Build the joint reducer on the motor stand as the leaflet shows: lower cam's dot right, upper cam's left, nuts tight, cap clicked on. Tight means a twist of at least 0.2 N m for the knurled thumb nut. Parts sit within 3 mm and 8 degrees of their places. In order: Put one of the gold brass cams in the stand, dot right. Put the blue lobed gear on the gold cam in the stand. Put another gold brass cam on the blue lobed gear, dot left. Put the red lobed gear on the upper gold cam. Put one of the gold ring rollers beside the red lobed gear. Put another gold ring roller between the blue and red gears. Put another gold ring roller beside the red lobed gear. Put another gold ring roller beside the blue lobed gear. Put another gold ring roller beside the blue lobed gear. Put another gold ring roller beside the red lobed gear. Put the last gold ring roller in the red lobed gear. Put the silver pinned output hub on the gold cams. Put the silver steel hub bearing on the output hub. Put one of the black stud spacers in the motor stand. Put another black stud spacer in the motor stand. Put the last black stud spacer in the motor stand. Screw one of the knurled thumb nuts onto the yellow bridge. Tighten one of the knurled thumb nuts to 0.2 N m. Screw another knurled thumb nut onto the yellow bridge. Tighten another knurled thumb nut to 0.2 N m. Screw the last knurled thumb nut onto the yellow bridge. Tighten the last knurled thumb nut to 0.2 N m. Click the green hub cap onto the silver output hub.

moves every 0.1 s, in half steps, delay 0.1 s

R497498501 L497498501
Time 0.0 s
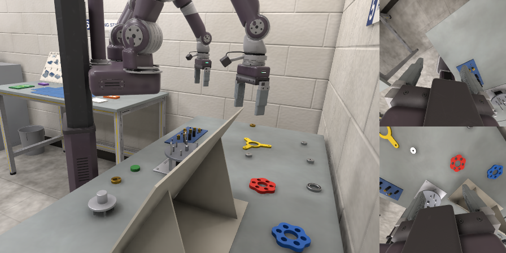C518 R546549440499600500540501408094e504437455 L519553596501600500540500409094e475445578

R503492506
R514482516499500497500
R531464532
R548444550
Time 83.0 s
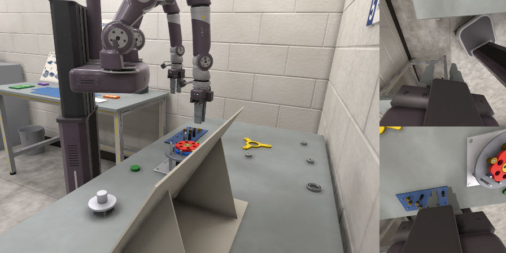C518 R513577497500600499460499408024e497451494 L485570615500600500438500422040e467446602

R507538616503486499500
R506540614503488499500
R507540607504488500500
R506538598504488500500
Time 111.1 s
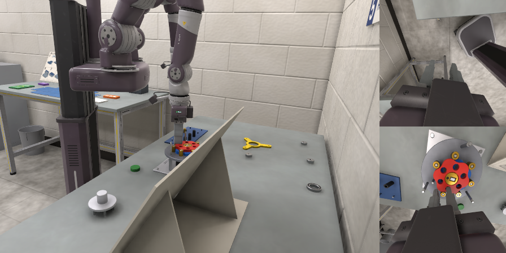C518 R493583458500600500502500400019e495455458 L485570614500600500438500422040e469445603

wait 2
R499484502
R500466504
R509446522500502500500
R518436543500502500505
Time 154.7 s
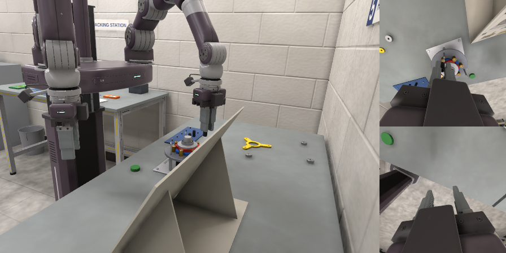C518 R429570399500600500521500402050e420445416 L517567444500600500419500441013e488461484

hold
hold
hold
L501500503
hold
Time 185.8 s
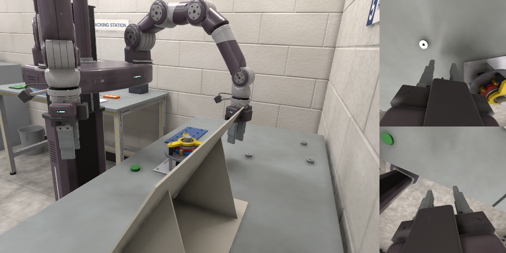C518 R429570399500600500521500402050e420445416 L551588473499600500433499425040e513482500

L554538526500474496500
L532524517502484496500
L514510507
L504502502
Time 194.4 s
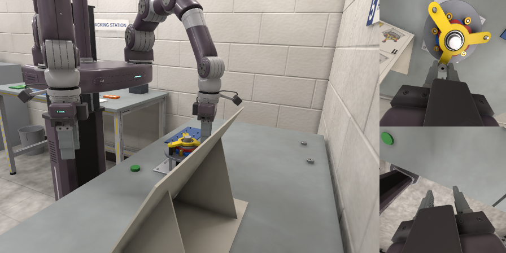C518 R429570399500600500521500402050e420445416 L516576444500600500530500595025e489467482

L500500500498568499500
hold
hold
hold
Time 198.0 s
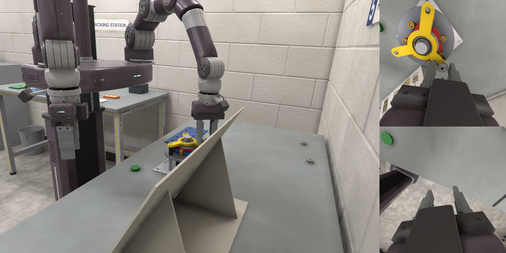C518 R429570399500600500521500402050e420445416 L516577444500600499593500536032e489467482

L499498502500490500469
L499498502
hold
hold
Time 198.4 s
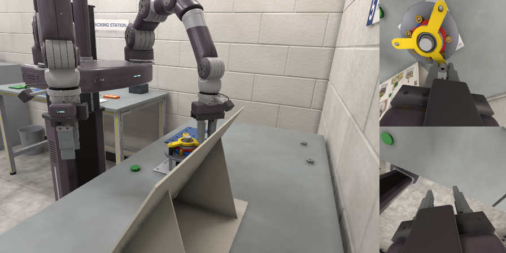C518 R429570399500600501521500402050e420445416 L516577444500600500592500540024e489467482

L499498502500528500500
L499498502500576500500
L499498502500608500500
L501498503500616500500
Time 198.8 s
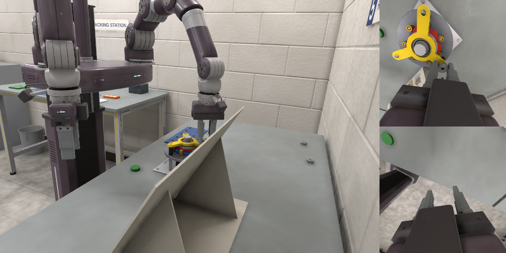C518 R429570399500600500521500402050e420445416 L516577444500600500600500503024e489467482

L501498503499616502500
L501498503499618502500
L501498503499618502500
L501498503499618502500
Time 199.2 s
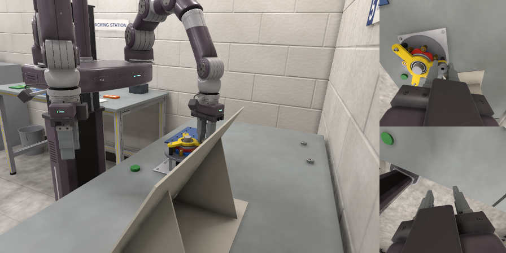C518 R429570399500600500521500402050e420445416 L516577444500600500556500417024e489467482

L501498503500618500500
L501498503500616500500
L502498501500616500500
L502498501500618500500
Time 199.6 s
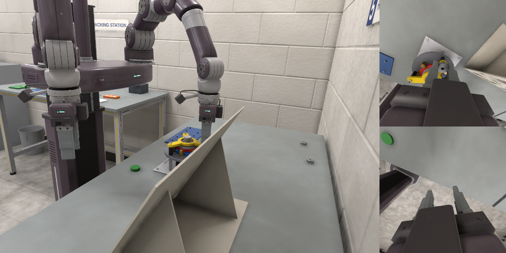C518 R429570399500600500521500402050e420445416 L516577444500600500471500404024e489467482

L502498501500618500500
L502498501499618502500
L502498501499618502500
L500498500498618499500
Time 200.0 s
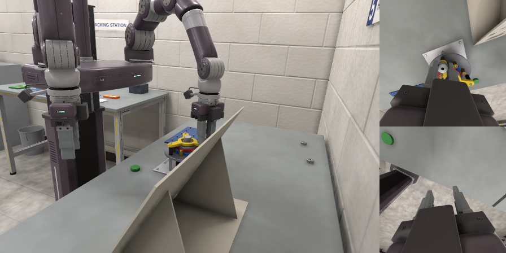C518 R429570399500600500521500402050e420445416 L516577444500600500411500454024e489468482

L500498500498618499500
L500498500500618500500
L500498500499618502500
L500498500499618502500
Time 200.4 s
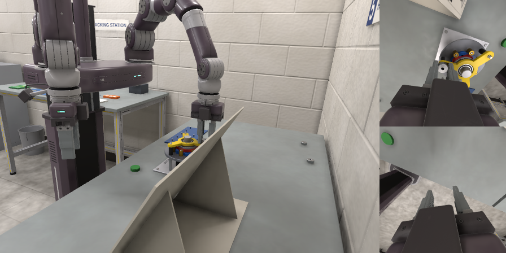C518 R429570399500600500521500402050e420445416 L516577444500600500414500551024e489468482

L500498500497616501500
L500498500497618501500
L500498500500618500500
L499498502500618500500
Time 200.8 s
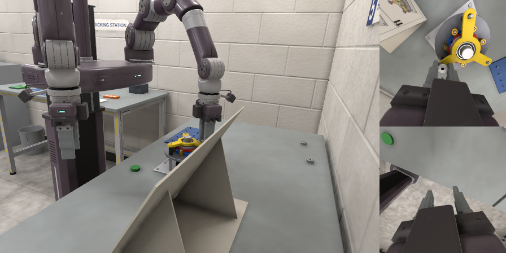C518 R429570399500600500521500402050e420445416 L516577444500600500486500599024e489468482

L499498502499618502500
L499498502499618502500
L499498502500590500500
L499498502498542499500
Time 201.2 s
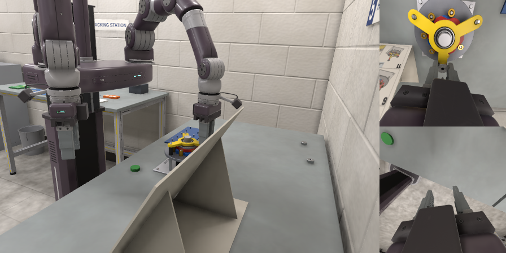C518 R429570399500600500521500402050e420445416 L516577444500600500563500578024e489468482

hold
hold
L499498502500500500510
L499498502500500500507
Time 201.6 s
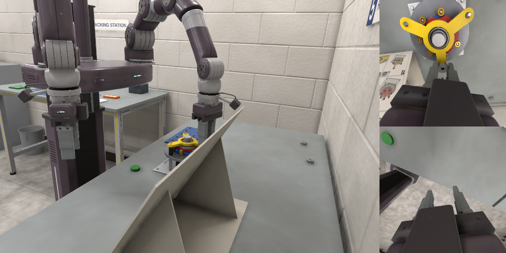C518 R429570399500600500521500402050e420445416 L516577444500600500566500575034e489468482

hold
hold
L498498504500492500500
L498498504500450500500
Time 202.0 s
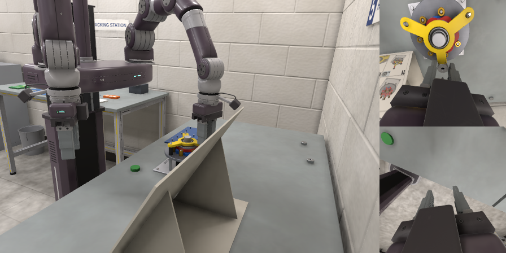C518 R429570399500600500521500402050e420445416 L516577444500600500564500576031e489468482

L499498502500406500500
L501498503498386499500
L501498503498382499500
L499498502500382500500
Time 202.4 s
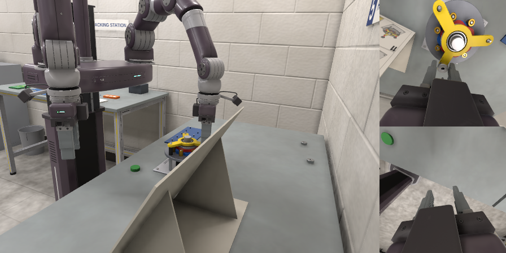C518 R429570399500600501521500402050e420445416 L516577444500600499490501600031e489467482

L498498504502382501500
L498500504500382500500
L499500502501382498500
L499498502501384498500
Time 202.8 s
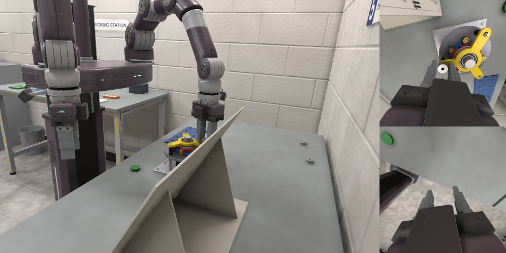C518 R429570399500600501521500402050e420445416 L516577444500600499422500563031e489468482

L499498502500384500500
L500498504500382500500
L500498504500382500500
L499498502500382500500
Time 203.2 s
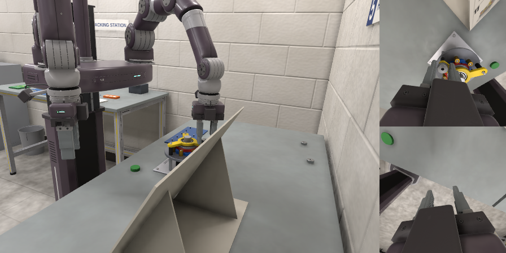C518 R429570399500600500521500402050e420445416 L516577444500600500402500479031e489468482

L499498502500382500500
L499498502500384500500
L499498502500384500500
L499498502501382498500
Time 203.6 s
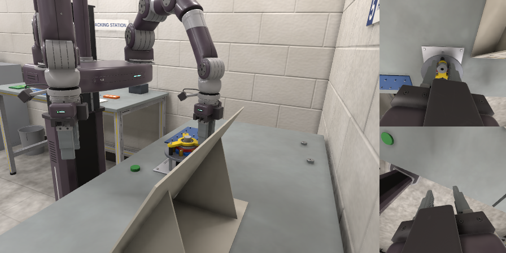C518 R429570399500600500521500402050e420445416 L516577444500600500466500406031e489468482

L500498504501382498500
L500498504498382499500
L499498502498382499500
L499498502500382500500
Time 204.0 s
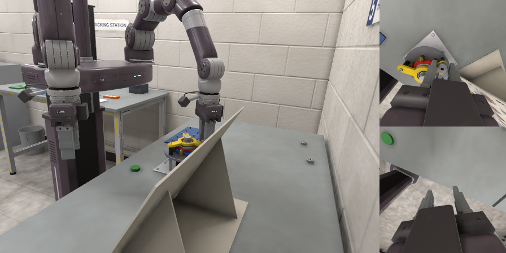C518 R429570399500600500521500402050e420445416 L516577444500600500553500415031e489468482

L499498502500382500500
L499498502501384498500
L499498502501384498500
L499498502498382499500
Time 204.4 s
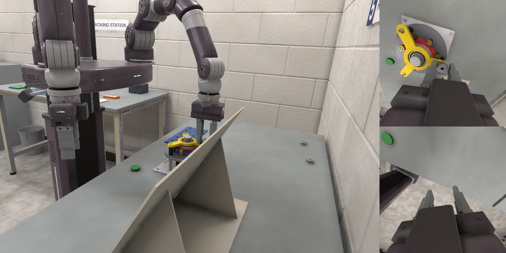C518 R429570399500600500521500402050e420445416 L516577444500600500597500477031e489468482

L500498504498390499500
L500498504500432500500
L499498502500476500469
hold
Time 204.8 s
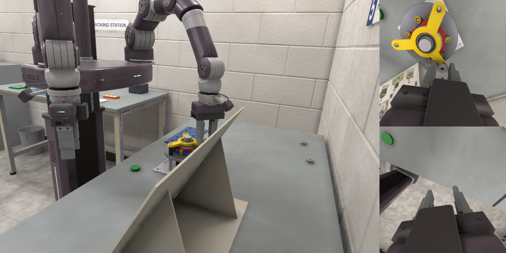C518 R429570399500600500521500402050e420445416 L516577444500600500591500540025e489468482

hold
hold
L499498502500510500500
L499498502500550500500
L499498502500594500500
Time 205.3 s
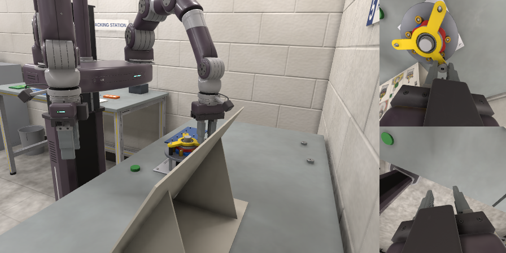C518 R429570399500600500521500402050e420445416 L516577444500600500594500533025e489468482

L499498502500614500500
L499498502500618500500
L499498502500618500500
L499498502499618502500
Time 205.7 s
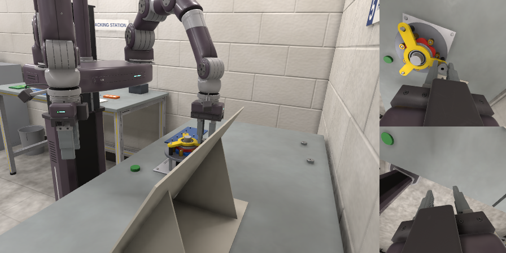C518 R429570399500600500521500402050e420445416 L516577444500600500592500460025e489468482

L499498502499618502500
L499498502499618502500
L499498502500616500500
L499498502500616500500
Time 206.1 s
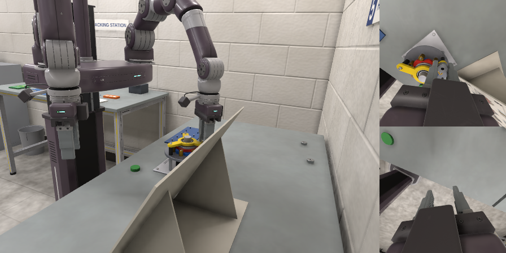C518 R429570399500600500521500402050e420445416 L516577444500600500525500403025e489468482

L499498502499618502500
L499498502499618502500
L499498502500618500500
L500498500500618500500
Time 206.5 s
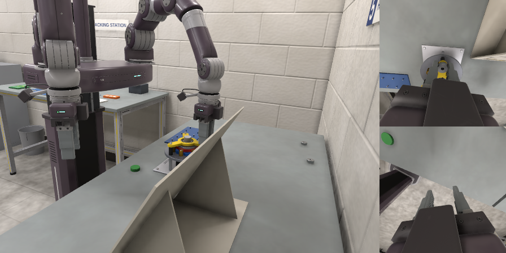C518 R429570399500600500521500402050e420445416 L516577444500600500432500427025e489468482

L500498500500618500500
L500498500500618500500
L500498500499618502500
L500498500499618502500
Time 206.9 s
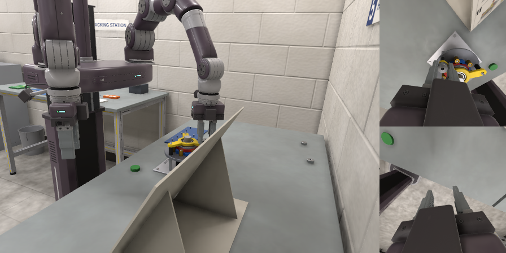C518 R429570399500600500521500402050e420445416 L516577444500600500400500508025e489468482

L499498502497616501500
L499498502497618501500
L499498502500618500500
L499498502500618500500
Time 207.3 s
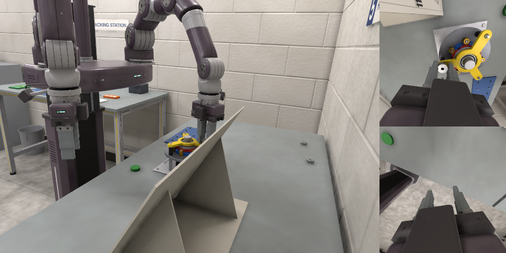C518 R429570399500600500521500402050e420445416 L516577444500600500444500583025e489468482

L499498502500618500500
L499498502499618502500
L499498502499618502500
L499498502500608500500
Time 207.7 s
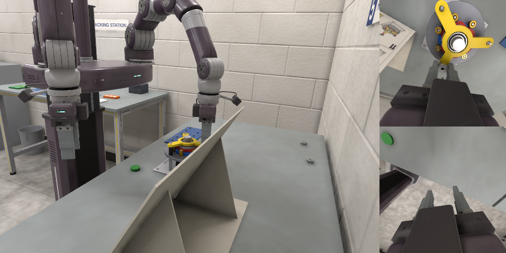C518 R429570399500600500521500402050e420445416 L516577444500600500531500595025e489468482

L499498502498566499500
L499498502498524499500
hold
hold
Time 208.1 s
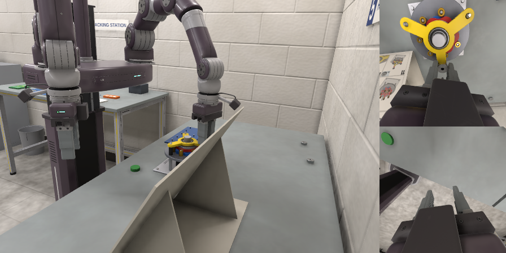C518 R429570399500600500521500402050e420445416 L516577444500600500566500575025e489468482

L499498502500500500510
L499498502500500500506
hold
hold
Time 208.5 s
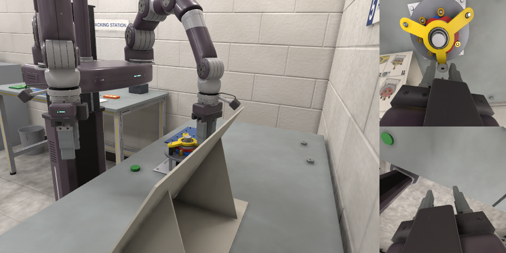C518 R429570399500600500521500402050e420445416 L516577444500600500567500575031e489468482

L501498503499490502500
L501498503500450500500
L499498502500406500500
L499498502500386500500
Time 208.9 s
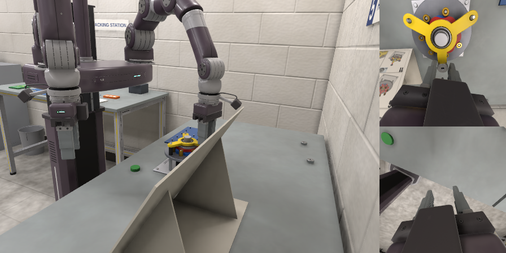C518 R429570399500600500521500402050e420445416 L516577444500600500545500589031e489468482

L498498504501382498500
L498498504501382498500
L499498502500382500500
L501498503500382500500
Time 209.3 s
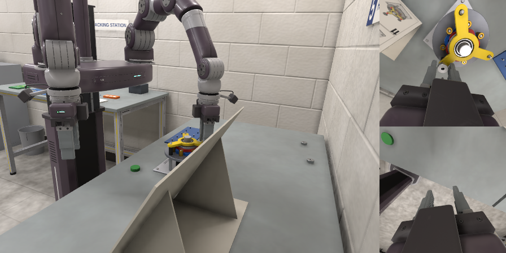C518 R429570399500600501521500402050e420445416 L516577444500600500458500591031e489468482

L501498503500382500500
L498498504501382498500
L498498504501382498500
L499498502500384500500
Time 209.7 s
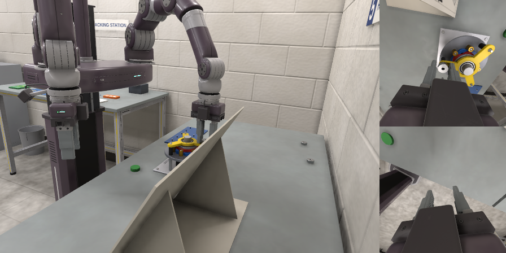C518 R429570399500600500521500402050e420445416 L516577444500600500403500523031e489468482

L499498502500384500500
L499500502500382500500
L498498504500382500500
L500498504500382500500
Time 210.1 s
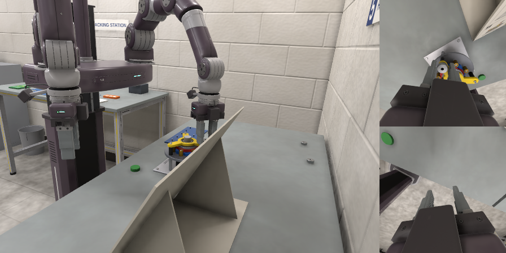C518 R429570399500600500521500402050e420445416 L516577444500600500421500438031e489468482

L501498503500382500500
L499498502501382498500
L498498504501382498500
L498498504498384499500
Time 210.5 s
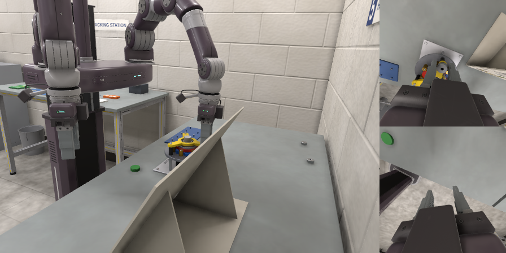C518 R429570399500600500521500402050e420445416 L516577444500600500499500400031e489468482

L499498502498384499500
L499498502500382500500
L499498502500382500500
L501498503501382498500
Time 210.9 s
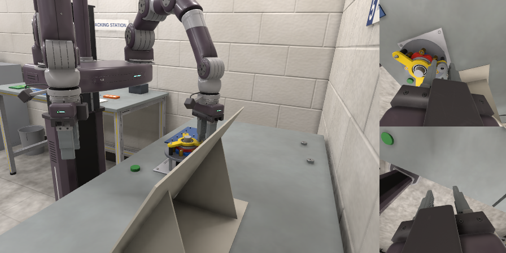C518 R429570399500600500521500402050e420445416 L516577444500600500578500437031e489468482

L499498502501382498500
L498498504500382500500
L498498504498390499500
L499498502501432498500
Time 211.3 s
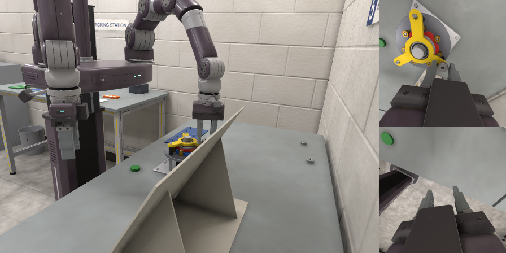C518 R429570399500600501521500402050e420445416 L516577444500600500598500521031e489468482

L499498502500478500469
hold
hold
hold
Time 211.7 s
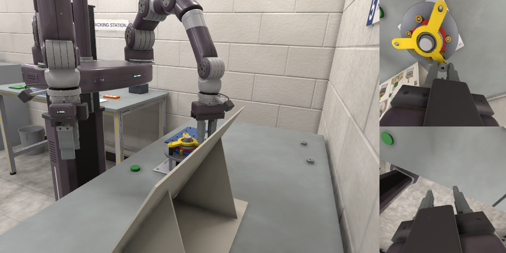C518 R429570399500600501521500402050e420445416 L516577444500600500592500540025e489468482

L498500504500508500500
L498500504500550500500
L498500504500596500500
L500500504500614500500
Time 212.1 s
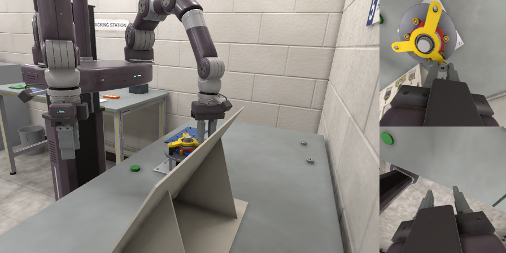C518 R429570399500600500521500402050e420445416 L516577444500600500597500524025e489468482

L501500503500616500500
L501500503499616502500
L501500503499618502500
L501500503500618500500
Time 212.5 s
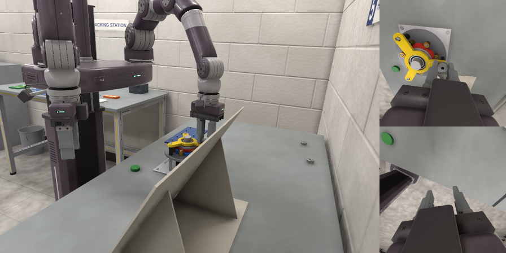C518 R429570399500600500521500402050e420445416 L516577444500600500581500441025e489468482

L501500503500618500500
L501500503500618500500
L502500501500618500500
L502500501500618500500
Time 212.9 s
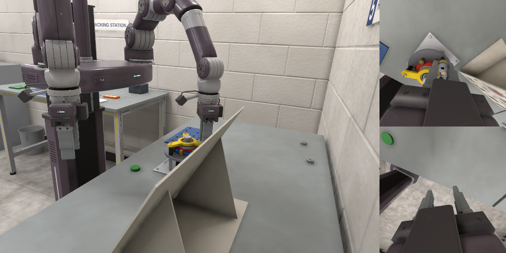C518 R429570399500600500521500402050e420445416 L516577444500600500492500400025e489468482

L502500501499618502500
L502500501499618502500
L502500501500616500500
L502500501498616499500
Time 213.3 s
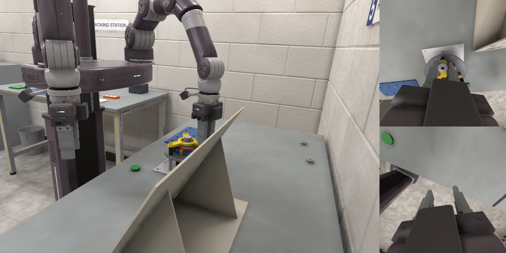C518 R429570399500600500521500402050e420445416 L516577444500600500417500444025e489468482

L500500500498618499500
L500500500500618500500
L500500500500618500500
L500500500499618502500
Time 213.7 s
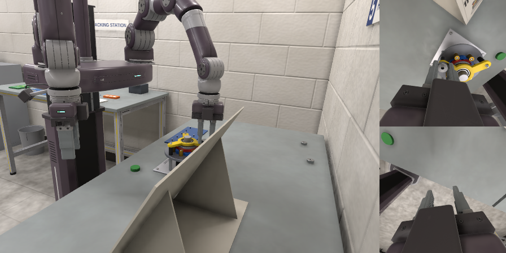C518 R429570399500600500521500402050e420445416 L516577444500600500405500530025e489468482

L500498500499618502500
L500498500499618502500
L498498499500618500500
L497498501500618500500
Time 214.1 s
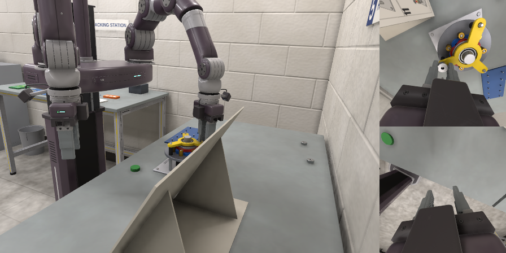C518 R429570399500600500521500402050e420445416 L516577444500600500454500589025e489468482

L497498501499618502500
L497498501499618502500
L499498502499608502500
L499498502497568501500
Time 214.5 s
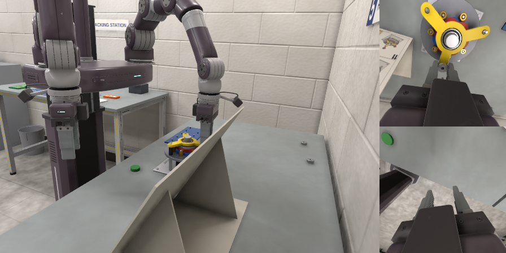C518 R429570399500600500521500402050e420445416 L516577444500600500550500587025e489468482

hold
hold
L499498502500500500500
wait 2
L499498502500500500510
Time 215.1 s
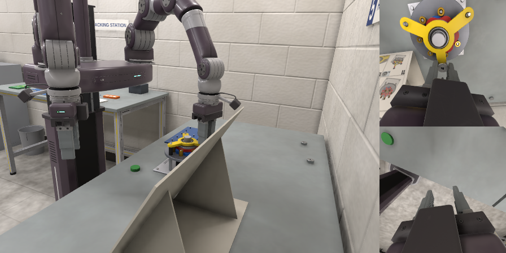C518 R429570399500600500521500402050e420445416 L516577444500600500566500575025e489468482

L499498502500500500506
L498498504500492500500
L498500504500450500500
L499498502500406500500
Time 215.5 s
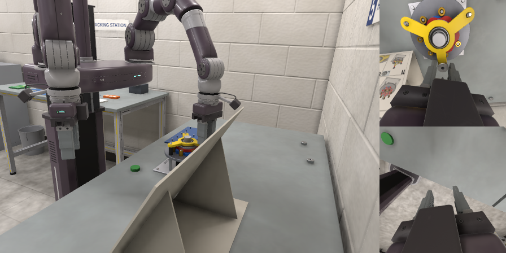C518 R429570399500600501521500402050e420445416 L516577444500600500560500580031e489468482

L501498503500388500500
L501498503500384500500
L498498504500382500500
L498498504501384498500
